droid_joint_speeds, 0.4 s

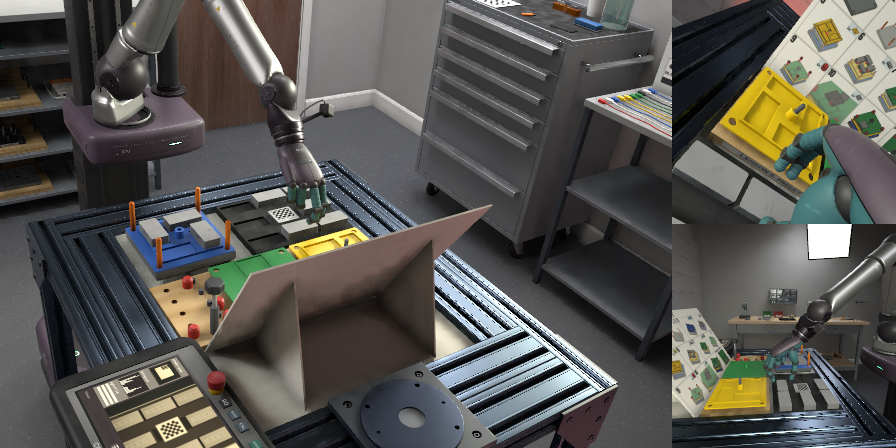R joints -42 31 -23 99 -10 18 34, 581 201 911, 0 0 -100, 100 1 0, 44, tips 15 17 124, 23 77 126, 6 77 125, -10 40 66, -21 39 59. Torso joints 615. Base. Camera 1597 -443 1643, -69 49 -53, 53 84 9

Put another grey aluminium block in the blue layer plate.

[0.00, 0.01, 0.00, -0.01, 0.00, 0.00, 0.00, 0.54, 0.000, 0.000, 0.000, 0.000, 0.000, 0.000, 0.000, 0.000, 0.000, 0.000, 0.000, 0.000, 0.000, 0.000, 0.000, 0.000, 0.000, 0.000, 0.000]
